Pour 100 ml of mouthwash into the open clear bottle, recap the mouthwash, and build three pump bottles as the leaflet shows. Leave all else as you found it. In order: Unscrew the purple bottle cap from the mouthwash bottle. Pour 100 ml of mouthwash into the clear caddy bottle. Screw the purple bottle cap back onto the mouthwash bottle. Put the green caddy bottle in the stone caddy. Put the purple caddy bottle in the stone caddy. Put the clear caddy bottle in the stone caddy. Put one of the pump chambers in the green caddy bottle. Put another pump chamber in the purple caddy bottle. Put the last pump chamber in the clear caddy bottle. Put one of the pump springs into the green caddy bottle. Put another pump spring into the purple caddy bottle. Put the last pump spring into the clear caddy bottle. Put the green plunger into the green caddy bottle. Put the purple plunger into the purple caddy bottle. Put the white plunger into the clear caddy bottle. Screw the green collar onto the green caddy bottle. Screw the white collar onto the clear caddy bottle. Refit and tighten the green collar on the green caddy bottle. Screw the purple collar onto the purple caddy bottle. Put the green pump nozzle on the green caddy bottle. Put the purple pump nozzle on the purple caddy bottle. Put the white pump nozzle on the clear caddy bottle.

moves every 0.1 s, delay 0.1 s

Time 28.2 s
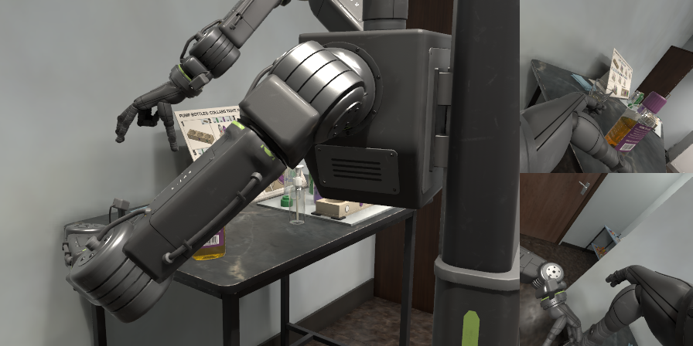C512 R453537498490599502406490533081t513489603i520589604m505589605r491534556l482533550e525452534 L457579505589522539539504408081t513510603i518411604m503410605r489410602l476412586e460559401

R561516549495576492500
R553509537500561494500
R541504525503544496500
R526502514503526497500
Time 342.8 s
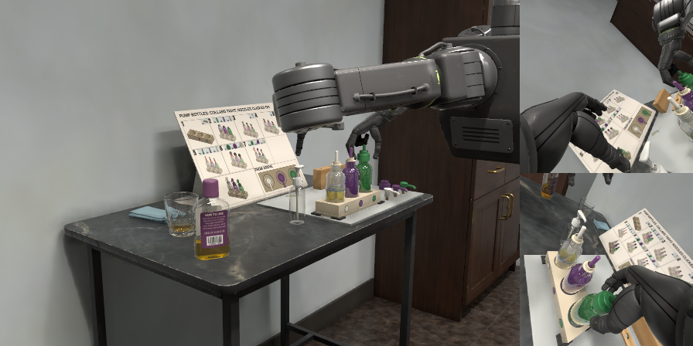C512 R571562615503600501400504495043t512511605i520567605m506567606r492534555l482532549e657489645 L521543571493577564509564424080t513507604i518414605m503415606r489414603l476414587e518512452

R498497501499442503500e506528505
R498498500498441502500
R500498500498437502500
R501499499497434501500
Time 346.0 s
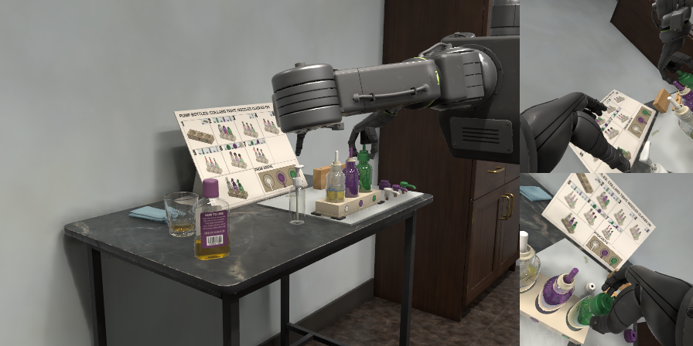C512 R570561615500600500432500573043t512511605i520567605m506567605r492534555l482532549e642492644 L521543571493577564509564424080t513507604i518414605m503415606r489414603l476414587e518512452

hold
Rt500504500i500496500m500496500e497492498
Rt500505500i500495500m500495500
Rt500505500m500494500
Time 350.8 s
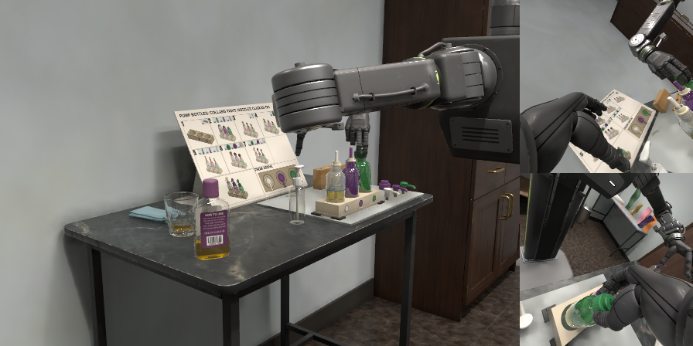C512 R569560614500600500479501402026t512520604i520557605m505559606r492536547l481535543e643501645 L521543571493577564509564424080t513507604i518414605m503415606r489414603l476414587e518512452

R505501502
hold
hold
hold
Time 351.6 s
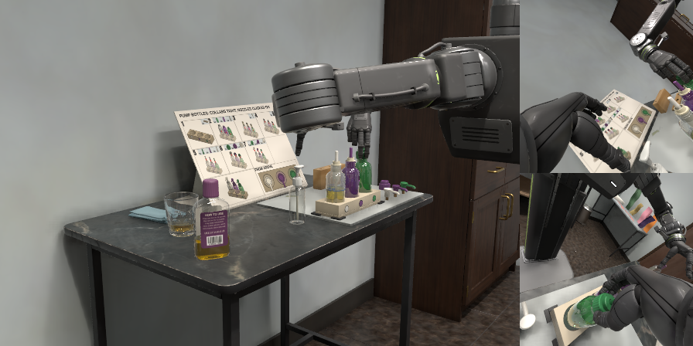C512 R570560615500600500479500402026t512520604i520557605m505559606r492536547l481535543e644501646 L521543571493577564509564424080t513507604i518414605m503415606r489414603l476414587e518512452

R501503500t501519495i499494498m500488496
R501504499m500487496
R501504499500502500500t501517496i499494499m500488496
R501503499500510500500t501516496i499495499
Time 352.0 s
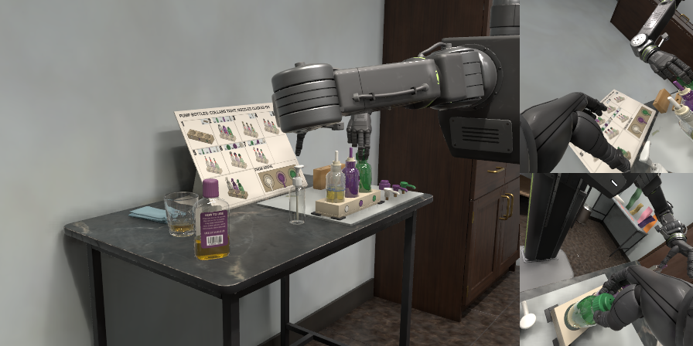C512 R570561615500600500479500402025t512520604i520556605m505559606r492536547l481535543e644502646 L521543571493577564509564424080t513507604i518414605m503415606r489414603l476414587e518512452

R501502500500522500500t501515496i499496499m500489496
R501502500500538500500m500490496e525492501
R500502501500551501500t503515496
R500502500500559501500t505517496m499488496
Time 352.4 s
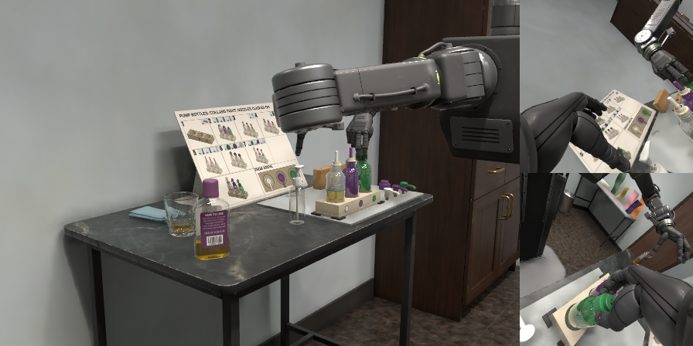C512 R570562615501600501447502415025t508520604i520555604m506560605r492536547l481535543e651500646 L521543571493577564509564424080t513507604i518414605m503415606r489414603l476414587e518512452

R500502500500561501500t508522494i499495499m499486495
R501501499500560501500t509525492i499493498m499484494e520480497
R501501498499558502500t510525492e515498499
R501501499499559502500m498485495
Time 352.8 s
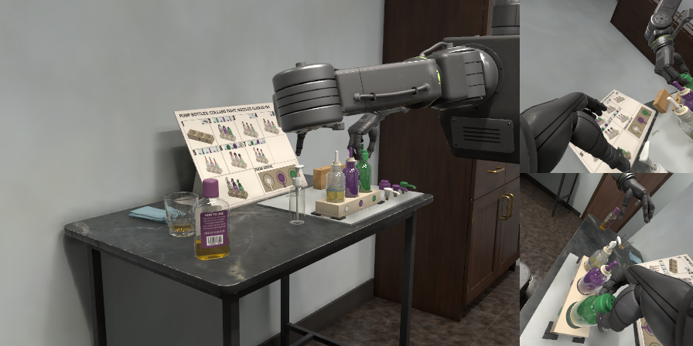C512 R571562615503600501406503465024t508520604i520554604m507559605r492536547l481535543e658494645 L521543571493577564509564424080t513507604i518414605m503415606r489414603l476414587e518512452

R499501500500563503500t510524493i498495499
R499500501501566503500t506522494m498487496
R499500501501567503500t505519495i499495499m499488497e464507501
R499500501501567503500t502515496i499495499m500490498e447493496
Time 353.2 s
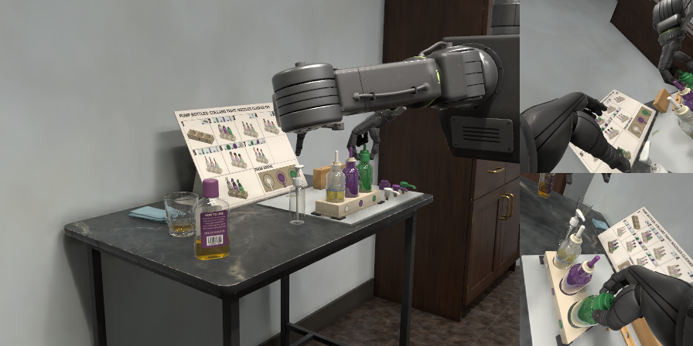C512 R571562615503600500406503533025t515520604i520556605m504559605r492536547l481535543e654498646 L521543571493577564509564424080t513507604i518414605m503415606r489414603l476414587e518512452

R499501500501567502500t500512497i499497499m501492498e433472489
R500501500501567501500t501509498i499498499m501493498e421448475
R501501501502567501500t501508498e416434460
R502500502503567500500t502514497i500496499m500490497e420435449
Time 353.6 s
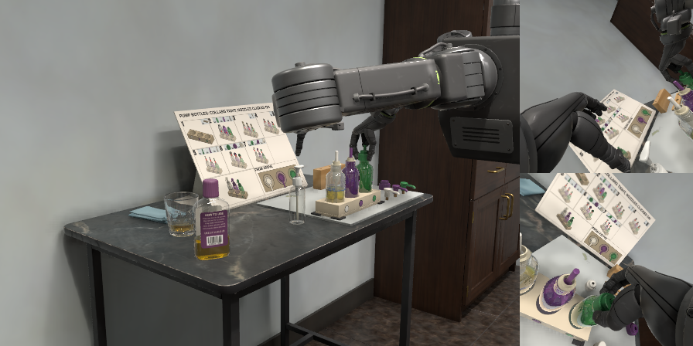C512 R570562614500600497451503587026t511520604i520557604m506560605r492536547l481535543e633485640 L521543571493577564509564424080t513507604i518414605m503415606r489414603l476414587e518512452

R503500502503568499500t506523493i499492498m499484495r500500501l501500501e429445444
R503499501503557499500t507534486i498486496m499479492e446461450
R503499500502538500500t508537483i498485495m498477490
R502500500t506533485i498489497m498478491r500500499
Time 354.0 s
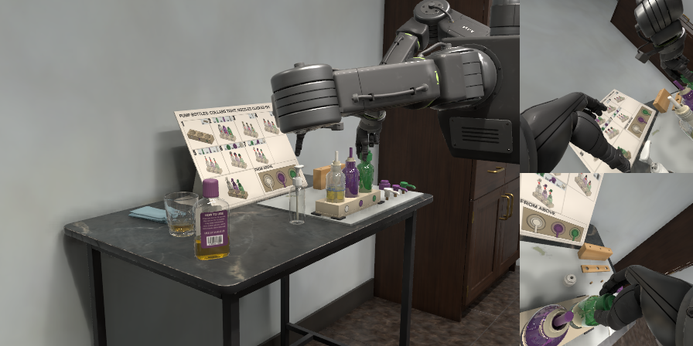C512 R570562615500600500513500599021t513522604i520553604m505559605r492536548l482535543e615471625 L520543571493577564510564424080t513507604i518414605m503415606r489414603l476414587e518512452

Rt504527489i499493498m499483494l500500499
Rt500517494i499497499m503487496
Rt498512497i500499500m502489497
Rt497508498i499500500m502491498
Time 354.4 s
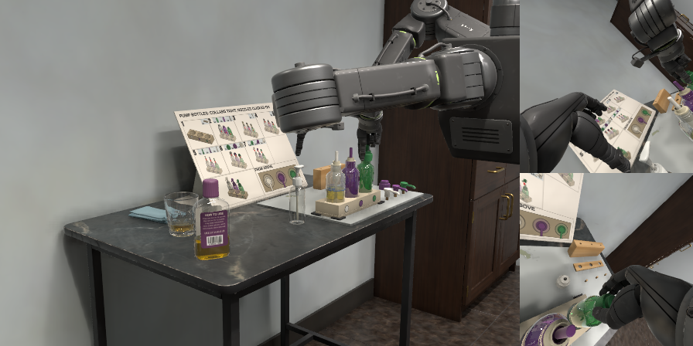C512 R570562615500600500519500598022t516523604i520554604m504560606r492536547l482535542e613470624 L521543571493577564509564424080t513507604i518414605m503415606r489414603l476414587e518512452

Rt496505499i500501501m501492498
Rt497504499i500502501m501493499
R502499500t499503499i500501500m500496499e499497498
R502496500t501500500i500499499m499501500e499493495
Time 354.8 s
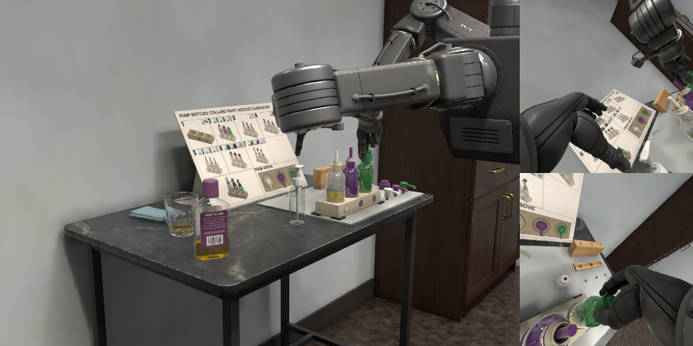C512 R570562615500600500519500598024t513521604i520556605m505559606r492536547l482535542e613470623 L521543571493577564509564424080t513507604i518414605m503415606r489414603l476414587e518512452

R502495500500497500500t501500500i500500499m499502500e500488492
R501495500500491500500t501499500i500501500m499502500e502486491
R501496500500478500500t501498500i500503500m500502500e508487496
R501498501500460500500t500497500m500503500e521492509
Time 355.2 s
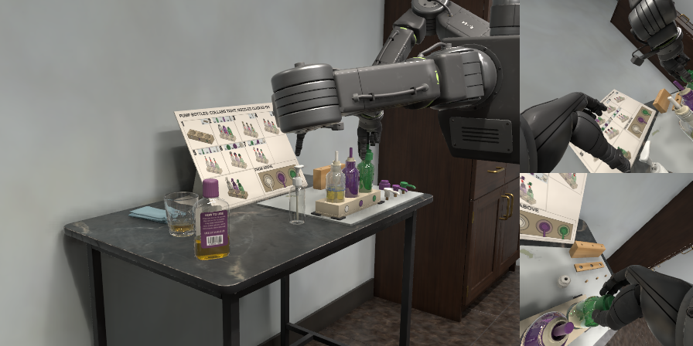C512 R570561615500600500510500599027t515519604i520556604m504562606r492536547l482535542e614466621 L521543571493577564509564424080t513507604i518414605m503415606r489414603l476414587e518512452

R501499500500445500500t499492500i500509501m500507500r500500501l500499502e535499522
R501500500499436500500m500505499r500498505e553517540
R501500498499432500500i500507500m501503499r500499504l500499505e569536551
R502499499500431500500t499498500i500503500e581552553
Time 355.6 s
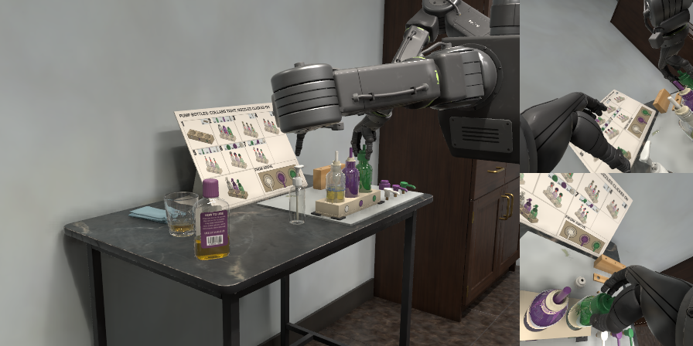C512 R570561615502600499448502586041t514512604i520565605m505568605r492534551l482534545e628469631 L521543571493577564509564424080t513507604i518414605m503415606r489414603l476414587e518512452

R502499500500430501500i500502500m501500500r500498503e585559545
R502499501500430502500r500498503e579558532
R502499502500432502500l500500501e565550520
R502499502500435502500l500500501e543531509
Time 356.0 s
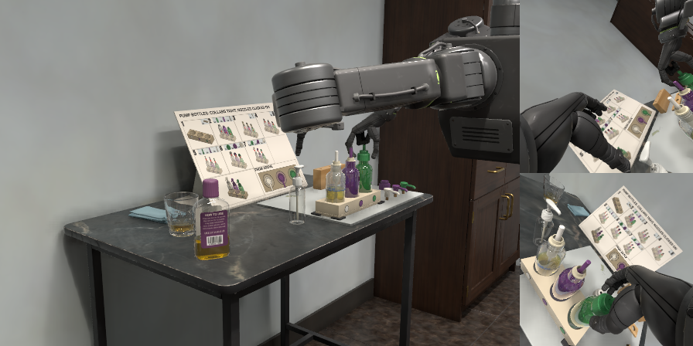C512 R570561614503600500403503525043t513512604i520567605m506568605r492533554l482534548e652486644 L521543571493577564509564424080t513507604i518414605m503415606r489414603l476414587e518512452

R501499502500439502500r500501501l500500501e525516504
R499498502499442503500l500500501e510519503
R498497501498444503500r500501501e502529505
R499498500498442502500
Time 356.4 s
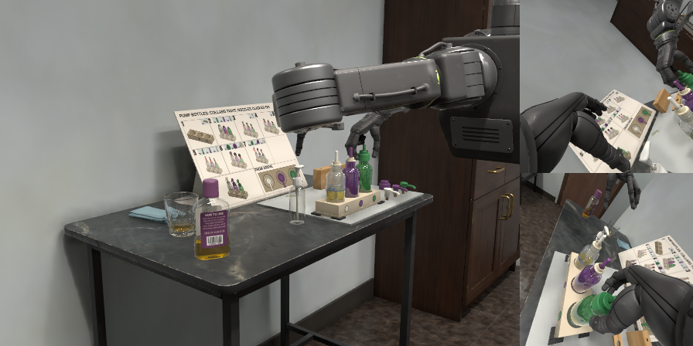C512 R570561615502600502408503460043t513512604i520567605m506568605r492534555l482534549e657493645 L521543571493577564509564424080t513507604i518414605m503415606r489414603l476414587e518512452

R501498499498437501500r500500501l501499501
R501498498497444501500
R500498497497462502500
hold
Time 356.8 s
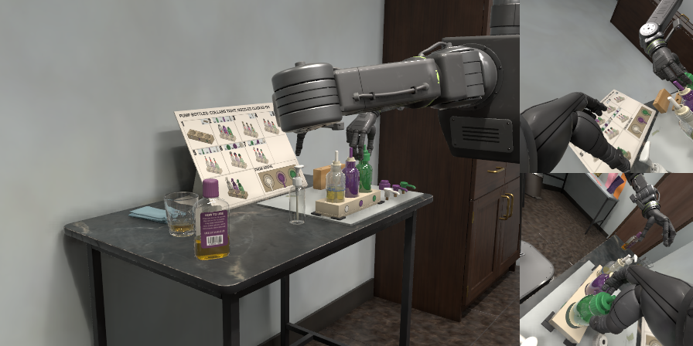C512 R570561615501600501447501415043t513512604i520567605m506568605r492534556l482533550e652501646 L521543571493577564509564424080t513507604i518414605m503415606r489414603l476414587e518512452

hold
hold
hold
hold
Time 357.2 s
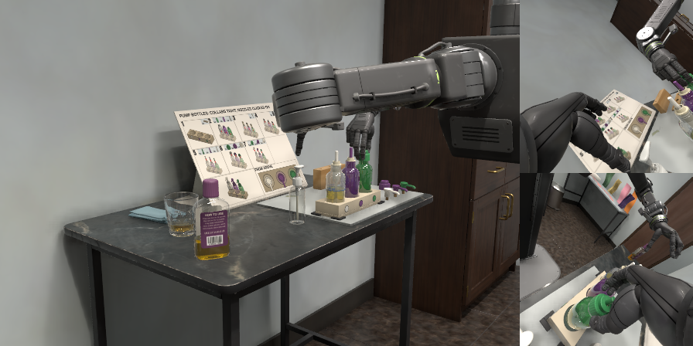C512 R570561615500600500452500412043t513512604i520567605m506568605r492534556l482533550e651502646 L521543571493577564509564424080t513507604i518414605m503415606r489414603l476414587e518512452

R501499501t500503500i500497500m500497500
Rt500505500i500495500m500492500
hold
Rt499504500i500495500
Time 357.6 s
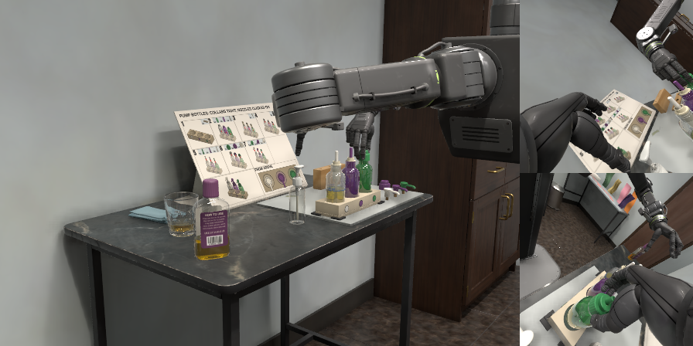C512 R570561615500600500452500412034t513515604i520563605m506561605r492534556l482533550e651502646 L521543571493577564509564424080t513507604i518414605m503415606r489414603l476414587e518512452

R501501500t499504500i500495500m500496500
R501502500i500495500
R501504499t500501500i501500500m500499500
R501505499500502499500t502521494i499491497m499490496r500500499l500500499
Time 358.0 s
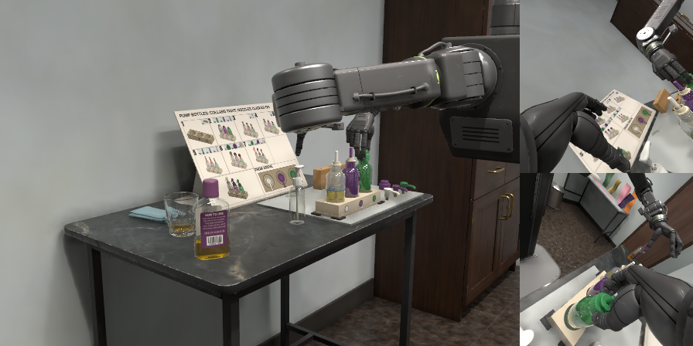C512 R570561615500600500452500412030t512517605i520558605m506559605r492534556l482533550e651502646 L521543571493577564509564424080t513507604i518414605m503415606r489414603l476414587e518512452

R501505499500511499500t505540482i498481493m499481491r500500497l500500498
R501503500500523500500t507550469i497474489m499474486e513494500
R501503501501539500500t507548470m499475487l501500498
R501503501501552500500i497474489m499474487r500500498l501500498e520477497
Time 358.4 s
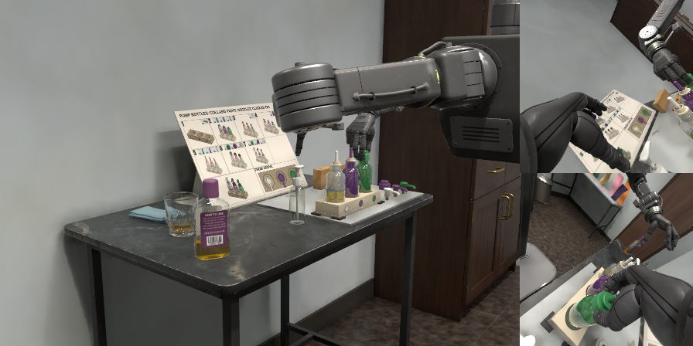C512 R571562615501600501435501424025t509520604i516557604m503558604r492533553l482533548e654500646 L521543571493577564509564424080t513507604i518414605m503415606r489414603l476414587e518512452

R501503500500559501500t511544475i501476491m501476489r500500498e517480496
R501503499499561501500t513539481i500482494m500479492r500500498l500500498e515494498
R501503499499562501500t515532487i498489497m498483494r500500498l500500498
R500503501500565502500t517525492i500493498m499487496r500500498
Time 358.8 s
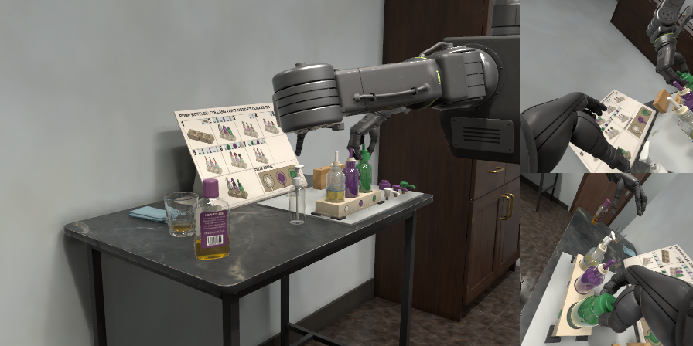C512 R571562615503600500403503478024t503520603i519554604m504558605r492533551l483533546e659496646 L521543571493577564509564424080t513507604i518414605m503415606r489414603l476414587e518512452

R499502502501568503500t516517496i500497499m501491498r500500498l500500498
R499502502501570503500t509507499i499499500m501495499r500500498
R498502501501570503500t501500500i499500500m501499500r500501498l500501498e448497499
R498501499501569502500t498498500r499502500l500501500e429470489
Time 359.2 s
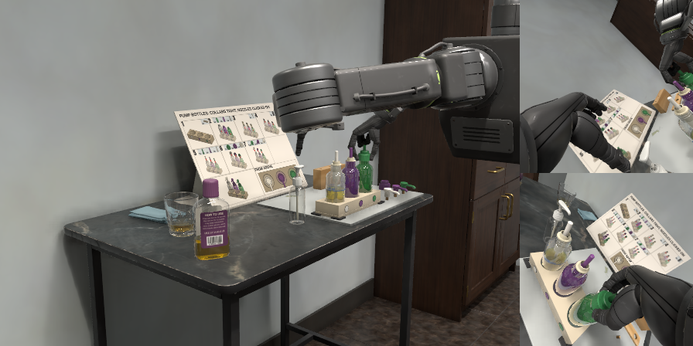C512 R571563615502600499414502550026t514519604i520558605m505558605r492533548l482533544e651499646 L521543571493577564509564424080t513507604i518414605m503415606r489414603l476414587e518512452

R499501498502568501500t498504500i499497500m500498500r499501502l500501502e416439474
R501500500503569500500t501518496i499492498m499492498e412426458
R502498502504570500500t504535487i498484495m499483494e417430446
R503498503504569499500t508546474i498477491m499475488r500501499e428441440
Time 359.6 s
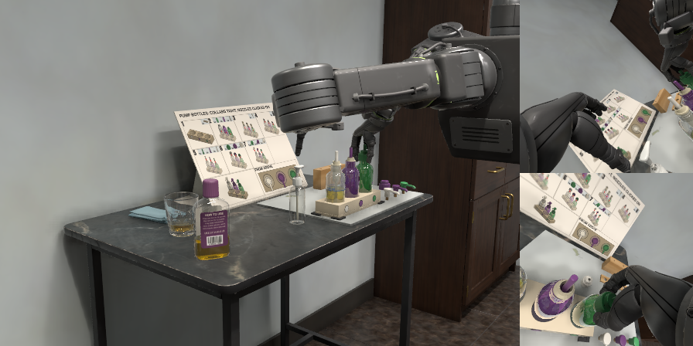C512 R570564615501600498471503596025t511519604i519556605m505559605r491534550l482534545e625480636 L521543571493577564509564424080t513507604i518414605m503415606r489414603l476414587e518512452

R503497503503555500500t508543477i498479492m499476489l500501499e448459450
R502496502503534500500t506536482i497483493m500478490r500501498l500501498
R501497500t503526489i495492497m501481493r500501498
Rt502518494i496495498m499485495r500501498l500501498
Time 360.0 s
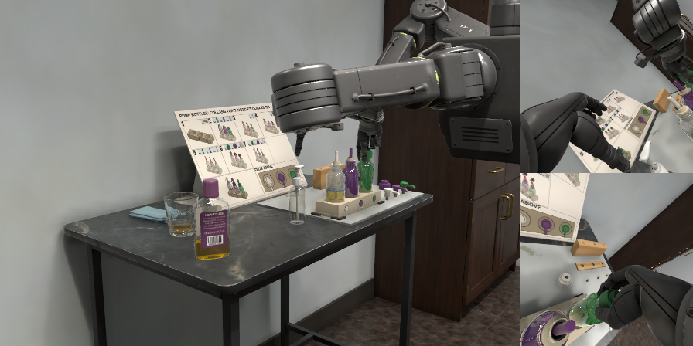C512 R571563615501600501518499598010t514529602i521547603m507557604r491536548l482535544e613470624 L521543571493577564509564424080t513507604i518414605m503415606r489414603l476414587e518512452

Rt499507498i498501501m498489498r500501498
Rt498500500i499505502m500494499r500501498l500501498
Rt497495501i500506502m501497501r500500499l500499500
Rm501498501r500498503l501498503
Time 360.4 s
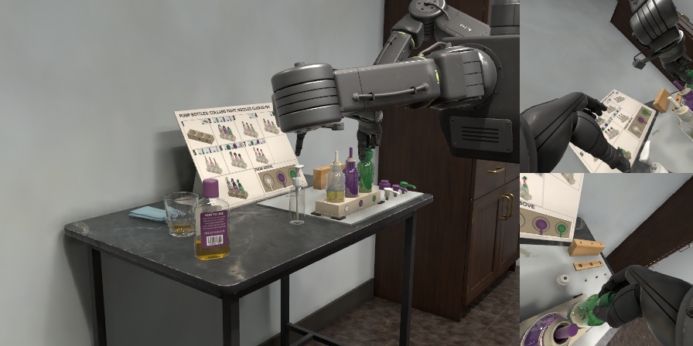C512 R570563615501600501519499598018t516522604i520552605m505554604r491537546l482536542e612470623 L521543571493577564509564424080t513507604i518414605m503415606r489414603l476414587e518512452

Rr500499502l500499502
R502496500t499503500i500499500m500501501r500500501e501496498
R501492500t502504499m499499498r500500499l500501499e502491495
R501492500500495500500t502502499m499500498r500500499e502486491
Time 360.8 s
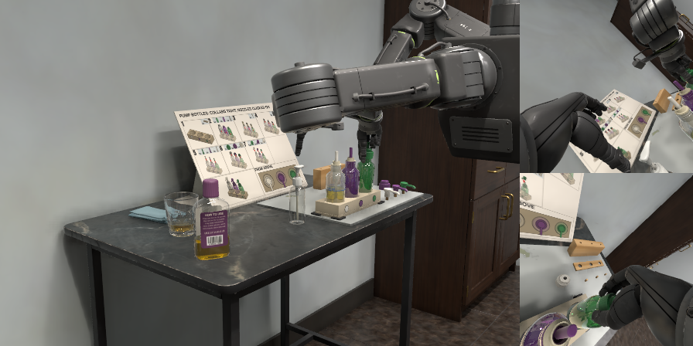C512 R571562615501600501519499598022t514520605i520553605m505556605r491536548l481535544e613469622 L521543571493577564509564424080t513507604i518414605m503415606r489414603l476414587e518512452

R501494500500487500500t501501500i500501500m500500499r500500499l500501499e505485493
R501497500499469500500t500499500i500503500m500501500r500501499
R501498500499451500500t500496500i500506500m500504500e530494515
R501499500499436500500t498490499i500512500m500512500r500500503l501498503e549510535
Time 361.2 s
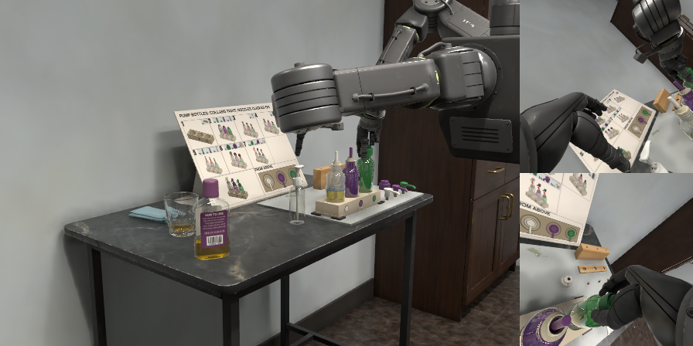C512 R570561615501600500492500600025t515519605i520556605m505558605r492536547l481536543e617465622 L520543571493577564509564424080t513507604i518414605m503415606r489414603l476414587e518512452

R502499499499429500500t498492500m500513500r500499503l501498504e567530550
R502500498499427500500t498495500i500507500m501507500r500498506l500499504e581548556
R502500499500426501500i500503500m500501500r500498504l500499502e586558549
R502499501500426502500t499500500r500499503l500500501e582558535
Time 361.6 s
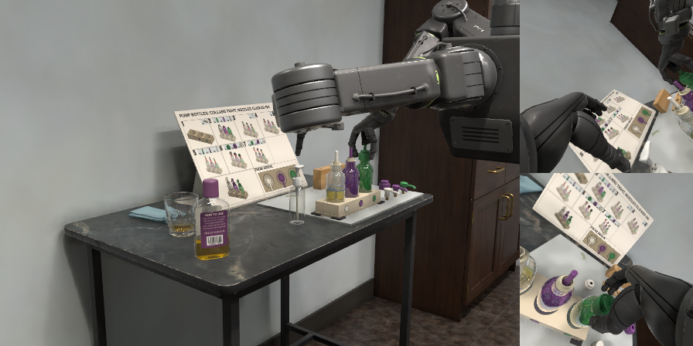C512 R570561615503600499423503564044t513511604i520566605m505569605r492534552l482534547e639476638 L521543571493577564509564424080t513507604i518414605m503415606r489414603l476414587e518512452

R502499502500426502500r500499502l500500501e570547522
R502499502500432502500r500500502l500500501
R501499502499439503500l500500501e523509502
R499497502499445503500r500500501l500500501e511514503
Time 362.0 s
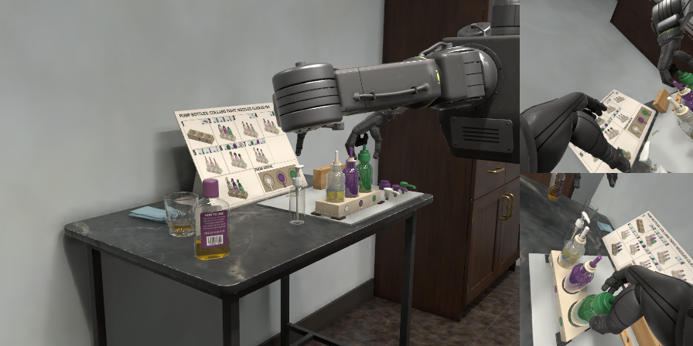C512 R571562615504600501400504491044t513511604i520567605m505568605r492534554l482533548e655486644 L521543571493577564509564424080t513507604i518414605m503415606r489414603l476414587e518512452

R498497501499445503500r500500501l500500501e507533507
R498498500498442502500
R500499500497436501500
R501498499497431501500l501499501
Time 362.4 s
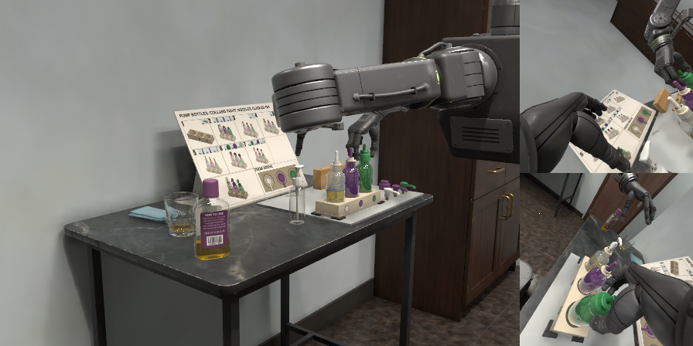C512 R571562616502600502424503435044t513511604i520567605m505568605r492534555l482533549e655496646 L521543571493577564509564424080t513507604i518414605m503415606r489414603l476414587e518512452

R501498497497441501500
R500498497497462501500
hold
hold
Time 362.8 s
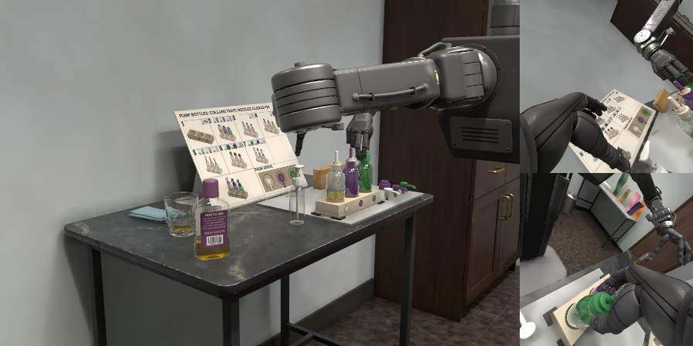C512 R570561615501600500466500406044t513511604i520567605m505568605r492534555l482533550e647502646 L521543571493577564509564424080t513507604i518414605m503415606r489414603l476414587e518512452

hold
hold
R502499499t500503500i500497500m501497500
Rt500509500i500495500m501492500
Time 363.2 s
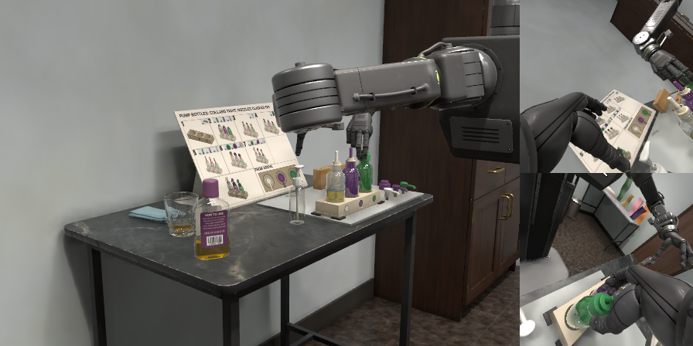C512 R570561615501600500468500405043t513512604i520566605m505567605r492534555l482533550e647502646 L521543571493577564509564424080t513507604i518414605m503415606r489414603l476414587e518512452

Rt500507500m500490500
Ri500496500m500496500
R501500500t500503500i500496500m500496500
R501501500t500499500i500496500m500501500
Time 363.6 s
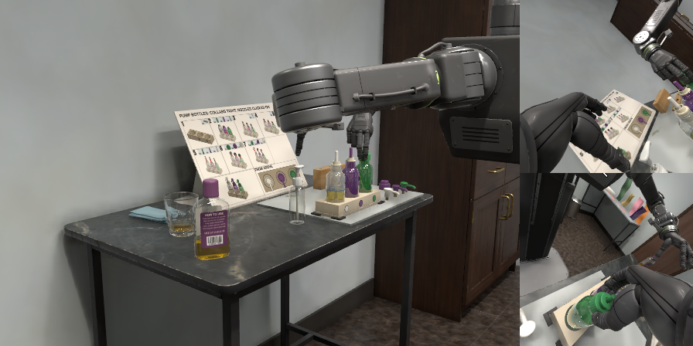C512 R571561615501600500467500405030t513517605i520560605m505560605r492534555l482533550e647502646 L521543571493577564509564424080t513507604i518414605m503415606r489414603l476414587e518512452

R501503500t500509498m500496499
R501505500500501501500t502528490i499489497m499488495r500500498l500500498
R501505500500510501500t505540482i498482494m499481492
R501504500501522500500t505541479i497479493m499479491r500500497l501500498e514494500
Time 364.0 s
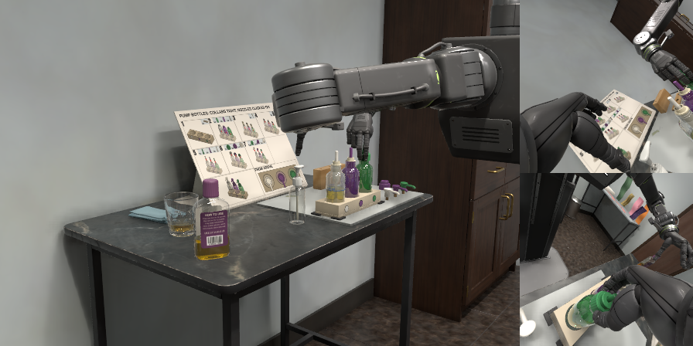C512 R571562615500600500465500406025t513521604i520558605m505559604r492534554l482533549e648502646 L521543571493577564509564424080t513507604i518414605m503415606r489414603l476414587e518512452

R501503500501540500500t506543475i497477491m499477489l501500498e525490500
R501503500501554500500t508545472i497476490m500475488r500500498
R501504500500560501500t509542476i497479492m498478490r500500498l500500498e526477497
R501504500499560501500t511536482i495486495m495481492r500500498l500500498e521479497
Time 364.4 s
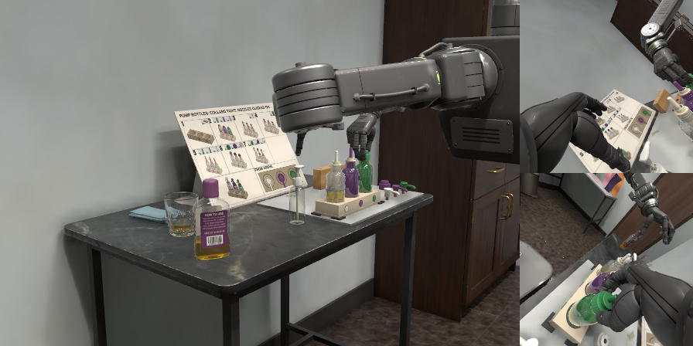C512 R571562615502600502424502435022t505522603i524555604m505559604r492533552l483533546e656497646 L521543571493577564509564424080t513507604i518414605m503415606r489414603l476414587e518512452

R501503499499560501500t514528489i494491497m500485495r500500498e516497499
R500503499499562502500t515521494i496494499m500489497r500500498l500500498
R499503500500565502500t515513497i497497499m500493498r500500498
R499502501501568503500t509506499i498499500m500496499r500501498l500501498
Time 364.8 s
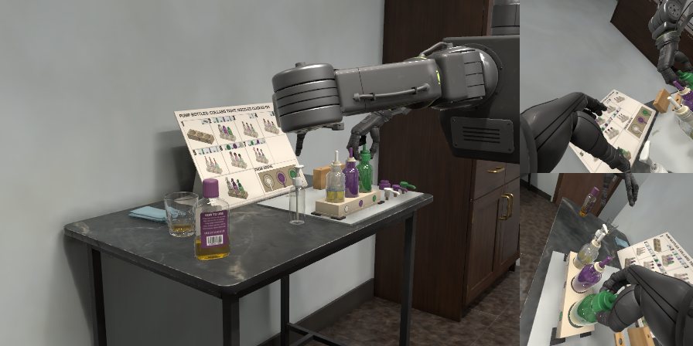C512 R571563615503600500400503495023t513522604i520558605m505558604r492533549l482533544e659497646 L521543571493577564509564424080t513507604i518414605m503415606r489414603l476414587e518512452

R498501501501570503500t503500500i499501500m500499500e462508501
R499501500501571503500t502507499i499496500m501496500l500501500e445489497
R499500499501571503500t502522493i499489497m500490497r499502500l500501501e430467489
R499500499502570502500t505539482i498480494m500481492e416441473
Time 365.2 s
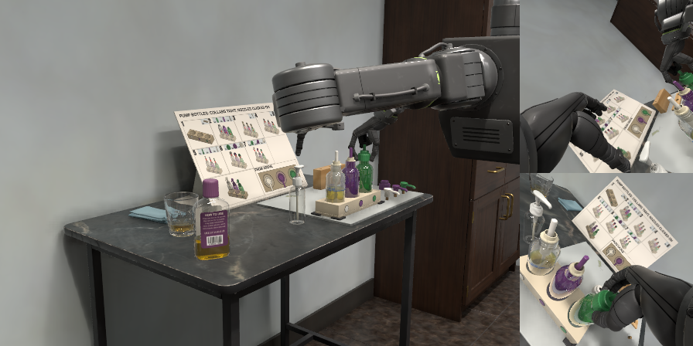C512 R571563615502600498425503566027t513519604i520559605m505559605r492534548l482534543e645496645 L521543571493577564509564424080t513507604i518414605m503415606r489414603l476414587e518512452

R500500501503570501500t508548470i497475489m499475487e412432458
R502499502503570500500i497476490r500501499l500501499e419435448
R502499502503559500500t511547471i499475490m498473487e438453453
R502498502503539500500t508543476i502476492m500476490
